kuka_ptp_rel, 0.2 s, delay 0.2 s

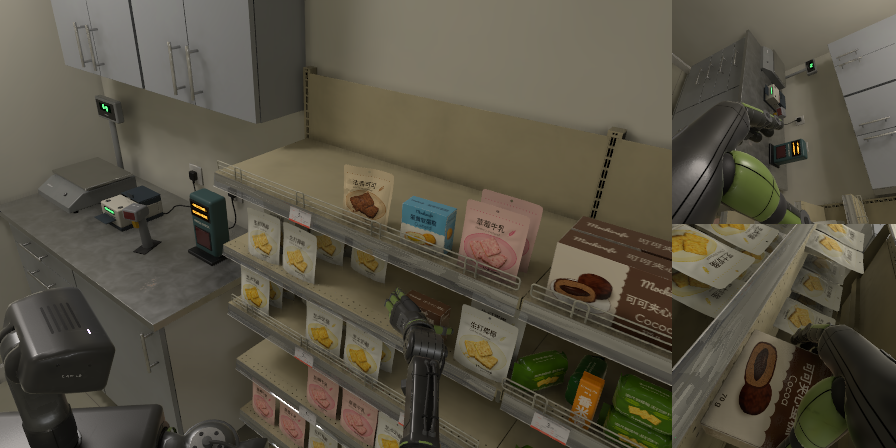R joints 102 113 -84 101 101 -35 -89, 401 -650 1216, 66 -65 -36, 70 71 0, 96, tips 15 -24 116, 21 118 117, 4 118 118, -13 118 114, -27 114 95. L joints 50 72 37 140 87 -96 146, 296 303 1439, 72 -68 12, -68 -67 28, 96, tips 15 12 123, 21 -106 124, 4 -106 125, -13 -107 122, -28 -104 102. Torso joints 476. Camera -563 -371 1991, 88 -7 -48, -8 -100 1

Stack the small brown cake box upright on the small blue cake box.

R: SET_thumb({thumb_x 0.7, thumb_y 1.5, thumb_z 1.5})
